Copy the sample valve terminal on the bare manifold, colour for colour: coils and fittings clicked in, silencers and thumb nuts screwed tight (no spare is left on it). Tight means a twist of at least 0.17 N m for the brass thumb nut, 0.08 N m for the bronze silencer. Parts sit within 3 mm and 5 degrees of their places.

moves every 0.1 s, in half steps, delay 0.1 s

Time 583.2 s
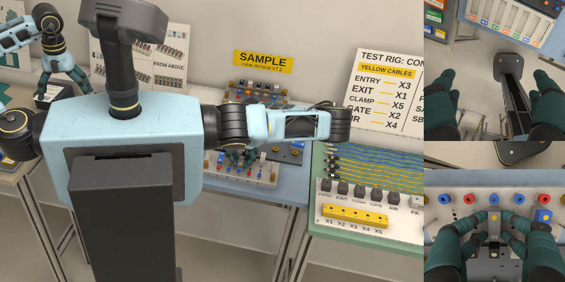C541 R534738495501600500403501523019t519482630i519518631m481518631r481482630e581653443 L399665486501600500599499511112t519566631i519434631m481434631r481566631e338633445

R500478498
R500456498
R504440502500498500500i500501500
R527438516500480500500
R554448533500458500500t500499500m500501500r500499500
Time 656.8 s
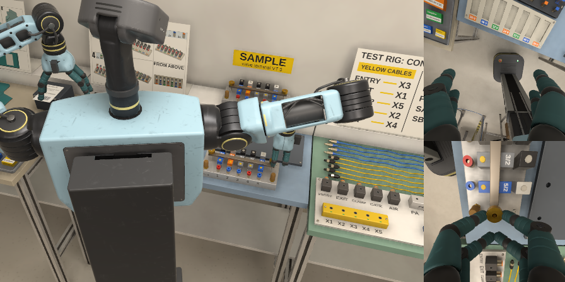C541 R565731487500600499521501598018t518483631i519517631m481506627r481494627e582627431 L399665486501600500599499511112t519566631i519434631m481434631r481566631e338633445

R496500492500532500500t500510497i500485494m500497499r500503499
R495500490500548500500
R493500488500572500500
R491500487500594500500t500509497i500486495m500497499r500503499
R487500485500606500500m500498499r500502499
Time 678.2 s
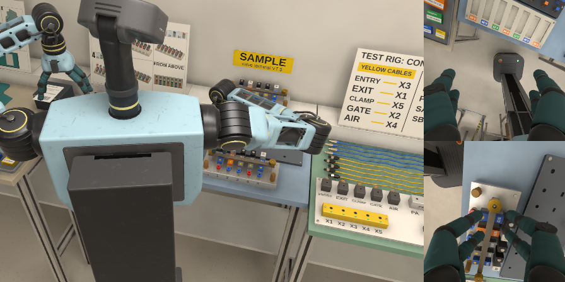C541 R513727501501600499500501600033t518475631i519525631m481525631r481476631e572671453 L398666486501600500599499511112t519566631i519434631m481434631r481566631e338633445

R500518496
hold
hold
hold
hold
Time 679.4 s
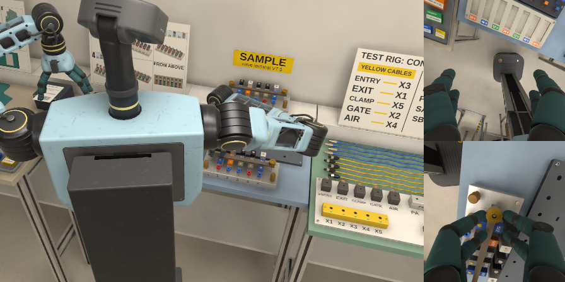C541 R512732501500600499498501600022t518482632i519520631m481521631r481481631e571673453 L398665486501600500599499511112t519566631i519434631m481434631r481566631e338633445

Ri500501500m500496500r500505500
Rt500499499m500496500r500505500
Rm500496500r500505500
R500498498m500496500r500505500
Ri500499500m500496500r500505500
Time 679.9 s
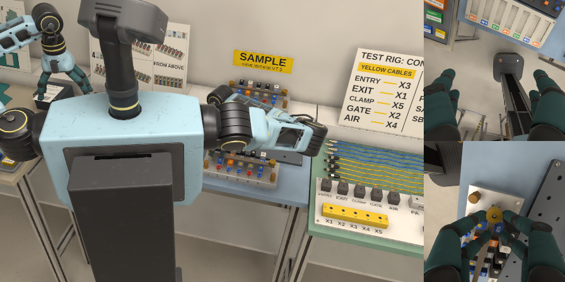C541 R512732501500600499498501600022t518482631i519519631m481515631r481489631e571673453 L398666486501600500599499511112t519566631i519434631m481434631r481566631e338633445

Rm500496500r500505500
Rm500496500r500505500
Rm500496500r500503500
R500500496502506500500m500496500
R500500492502538500500m500495500
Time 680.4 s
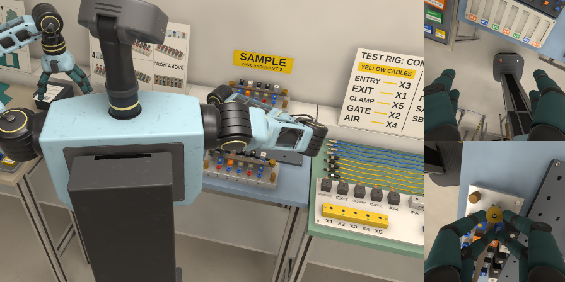C541 R512732501500600499498501600021t518482631i519519631m481510631r481495631e571673453 L398665486501600500599499511112t519566631i519434631m481434631r481566631e338633445

R499500486500574500500t500506498i500491497m500492497r500509496
R497498482500600500500t500516493i500476489m500479487r500523486
R495498482500608500500t500525488i500464479m500468476r500535474
R491498485500602500500
R489498489500592500500t501524488i500465479m500468476r500534473
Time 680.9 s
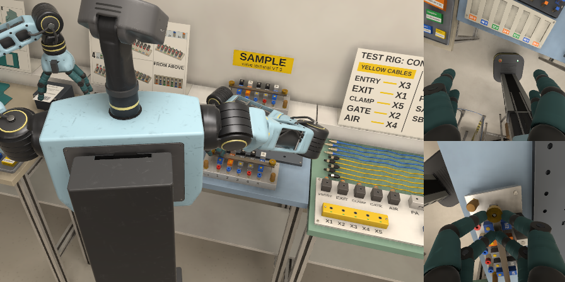C541 R512732498500600500547500588017t518484630i519516630m481507630r481497631e571674451 L399665486501600500599499511112t519566631i519434631m481434631r481566631e338633445

R488498493500578500500t501525487i500465478m500467475r500535472
R488496497502564500500
R490496499502542502500i500465478
hold
hold
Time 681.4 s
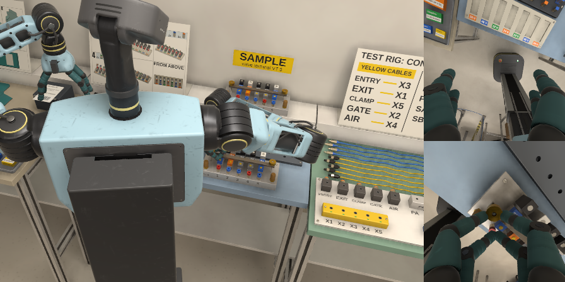C541 R510732496500600500586500550015t518484630i519515630m481506630r481497631e570677450 L399665486501600500599499511112t519566631i519434631m481434631r481566631e338633445

hold
hold
R494498502502522500500
R492498500502544500500e490518497
R488498501502566500500
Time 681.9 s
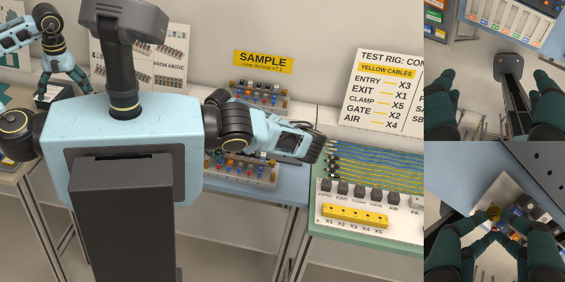C541 R510732496500600500589501545015t518484630i519515630m481506630r481497631e570677450 L399665486501600500599499511112t519566631i519434631m481434631r481566631e338633445

R486498503500576500500
R488498505500574500500
R490500505502562500500
R494500506502540500500
hold
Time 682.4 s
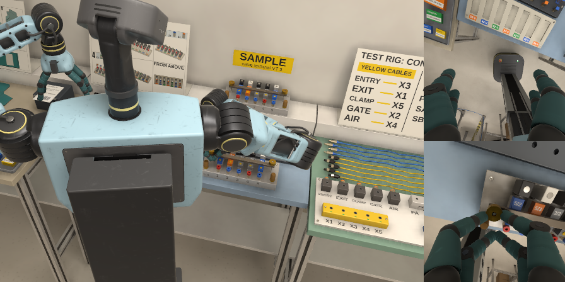C541 R507732496500600499600500497015t517484630i519515630m481506630r481497631e567682449 L398665486501600500599499511112t519566631i519434631m481434631r481566631e338633445

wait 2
Ri499465478
Rt501518492i499472485m500474483r500528481
Rt500506498i500490496m500490495r500510495
Rt500499500i500501500m500501500r500499500
Rt500497500i500503500m500503500r500497500
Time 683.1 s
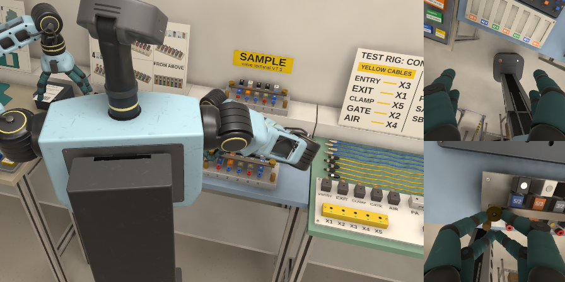C541 R506732496500600500599500489017t517483630i519516630m481507630r481496631e567683449 L398665486501600500599499511112t519566631i519434631m481434631r481566631e338633445

Rt501496500i500504500m500504500r500495500
Rt501490500i500510500m500514500r500481500
Rt501490500i500510500m500514500
Rt501496501i500505501
R502498496500494500500t501502501i500499501
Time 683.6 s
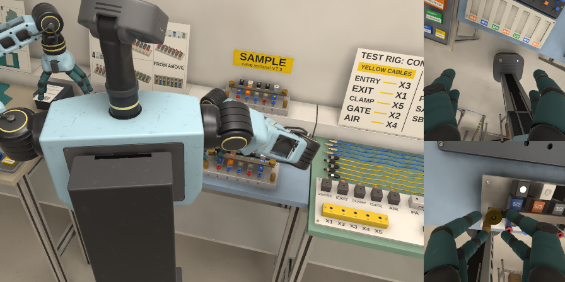C541 R506732497500600500599500488038t518472630i519526631m481520631r481480631e567683449 L398666486501600500599499511112t519566631i519434631m481434631r481566631e338633445

R506498498500462500500m500503501
R512498499500426500500t500502500i500498500
R516498503500400500500
R518498503500390500500
R516498507500386500500
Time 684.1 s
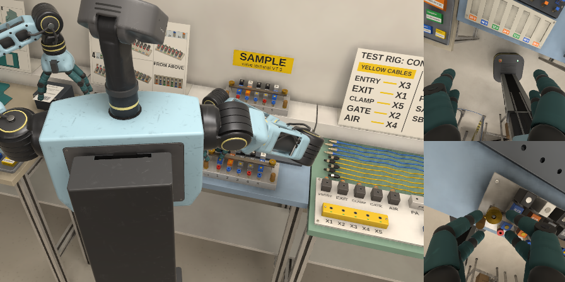C541 R509732497500600500595500531033t519476631i519524631m481525631r481476631e569679450 L398666486501600500599499511112t519566631i519434631m481434631r481566631e338633445

R515500509500386500500
R513500511500386500500
R511498513500386500500e502490508
R507498514500386500500
R503498514500392500500
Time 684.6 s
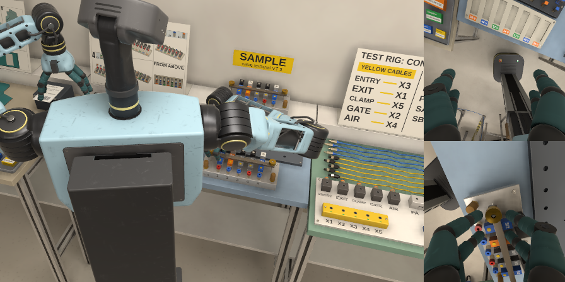C541 R512732499500600500539500592033t519476631i519524631m481525631r481476631e571674452 L398666486501600500599499511112t519566631i519434631m481434631r481566631e338633445

R503498510500424500500
R500498504
Rm500503500
hold
Rm500502500
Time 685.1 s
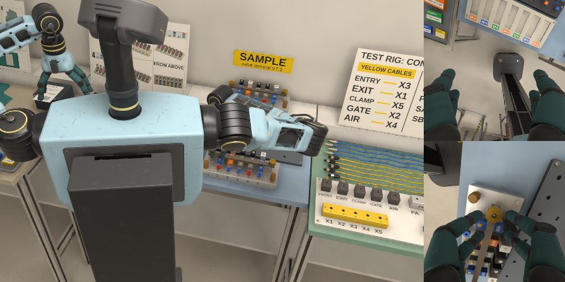C541 R512732501500600500498500600033t519476631i519524631m481524631r481476631e571673453 L398665486501600500599499511112t519566631i519434631m481434631r481566631e338633445

Rm500502500
hold
R502500498t500505500i500495500m500496500r500505500
hold
Rt500505500i500495500r500505500
Rt500505500i500495500m500495500r500505500
Rt500505500i500495500r500505500
Rt500499500i500495500m500495500r500505500
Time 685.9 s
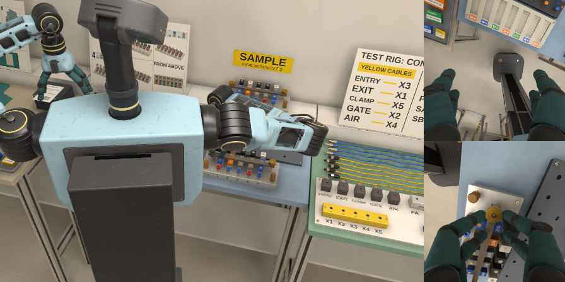C541 R513732501500600500498500600022t519481631i519519631m481521631r481481631e571673453 L398665486501600500599499511112t519566631i519434631m481434631r481566631e338633445

Ri500500499m500495500r500505500
Ri500500499m500495500r500505500
Rm500495500r500505500
Rm500495500r500505500
Rm500495500r500505500
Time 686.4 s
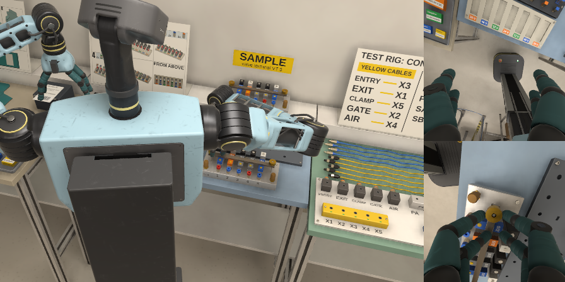C541 R513732501500600500498500600023t519480631i519519631m481515631r481488631e571673453 L398666486501600500599499511112t519566631i519434631m481434631r481566631e338633445

Rm500495500r500505500
R500500498500504500500m500495500r500505500
R500498494500524500500m500495500
R497498490500548500500m500495500
R497498488500558500500t500510496i500485495m500486493r500515492
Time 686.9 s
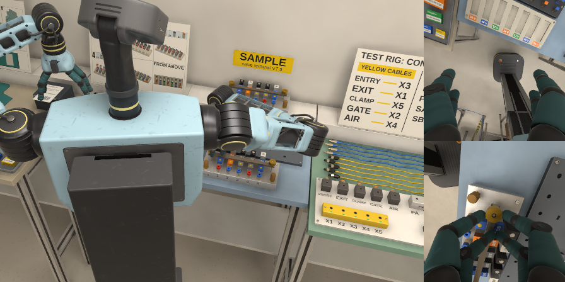C541 R513732501500600500502500600023t519480631i519519631m481508631r481494632e571673453 L398665486501600500599499511112t519566631i519434631m481434631r481566631e338633445

R497498488500556500500t500521491i500471486m500473482r500528481
R498500492500536500500t500527487i500462477m500464472r500537470
Rt500525488
Rt500524488m500466473
R500498498500502500500
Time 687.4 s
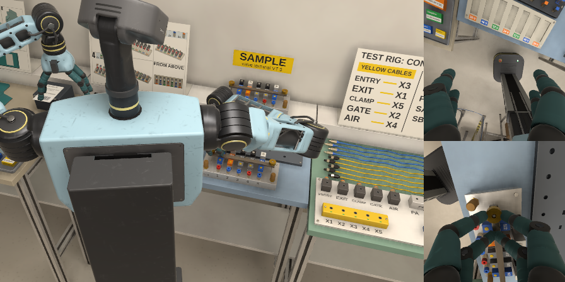C541 R512732499500600500534500594016t518484630i519516630m481505630r481496631e571674452 L398665486501600500599499511112t519566631i519434631m481434631r481566631e338633445

hold
hold
R500498494500518500500
R498498492500532500500
R498498492500530500500
R500498494500518500500
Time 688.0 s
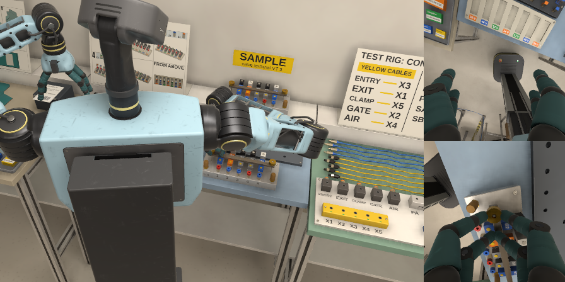C541 R512732499500600499545500589016t518484630i519516630m481505630r481496631e571674452 L398666486501600500599499511112t519566631i519434631m481434631r481566631e338633445

hold
hold
hold
R500498498500498500500t501512495i500480491m500481489r500520488
Rt500499500i500499500m500501500r500501500
R502492498t500498500i500502500m500502500r500498500
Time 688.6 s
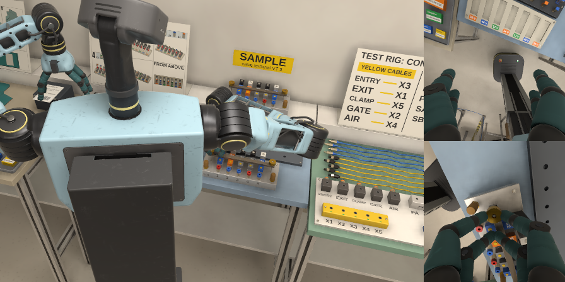C541 R512732499500600499549500587016t518484630i519516630m481506630r481496631e571674451 L398666486501600500599499511112t519566631i519434631m481434631r481566631e338633445

R502482498t500496500i500504500m500504500r500496500
R502464498t500491501i500509500m500514500r500485500
R500448500t500497501i500502500m500509500r500489500
R500428502t501490501i500510500m500516500r500481500
R502416506t501495500i500504500m500510500r500488500
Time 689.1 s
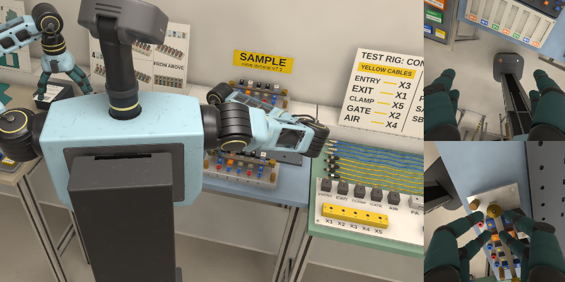C541 R512727499500600500548500588031t518476631i519523631m481516631r481485631e572673452 L399665486501600500599499511112t519566631i519434631m481434631r481566631e338633445

R505418512500500500500t501488500i500512500m500516500r500483500
R505430516t500497500i500504500m500508500r500493500
R503450514t500492500i500510500m500511500r500489500
R501466512
Rm500506500
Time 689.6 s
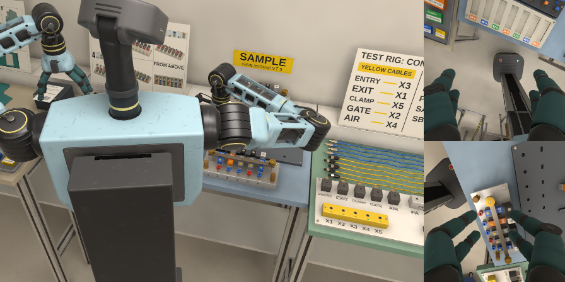C541 R512711501500600500548500588050t518466631i519532631m481532631r481468631e572669455 L398665486501600500599499511112t519566631i519434631m481434631r481566631e338633445

hold
hold
hold
hold
hold
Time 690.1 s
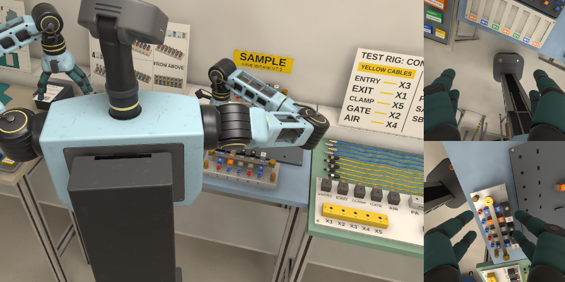C541 R512709502500600500548500588060t518462631i519538631m481538631r481462631e571669456 L398665486501600500599499511112t519566631i519434631m481434631r481566631e338633445

hold
hold
hold
hold
hold
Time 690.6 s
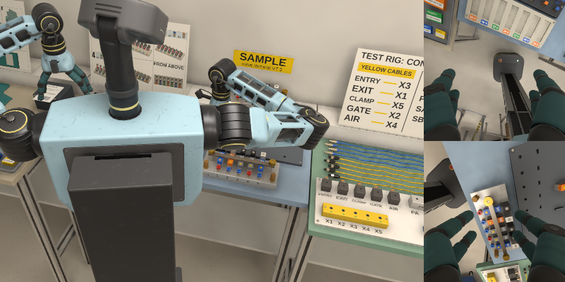C541 R512709503500600500548500588060t518462631i519538631m481538631r481462631e571669457 L398665486501600500599499511112t519566631i519434631m481434631r481566631e338633445

done
